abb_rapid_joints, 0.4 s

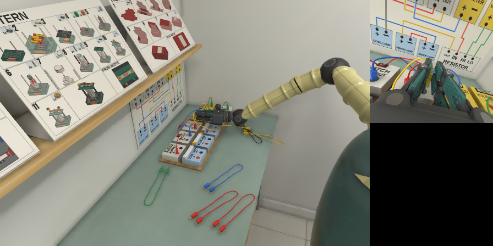R joints 105 42 42 88 122 -31 -14, 1005 -244 925, 88 46 -11, 46 -89 0, 11. Torso joints 603. Base. Camera 14 616 1647, 69 -52 -51, -63 -77 -6
MoveAbsJ [105.1,42.1,42.0,88.2,122.2,-31.1,-13.7], vmax, fine, tool0;
g_MoveTo 11.1;
Set_torso [603.5];
Set_base [0.0,0.0,0.0];

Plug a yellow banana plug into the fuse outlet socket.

MoveAbsJ [104.6,41.9,42.0,87.9,122.0,-31.3,-13.6], vmax, fine, tool0;
g_MoveTo 0.0;
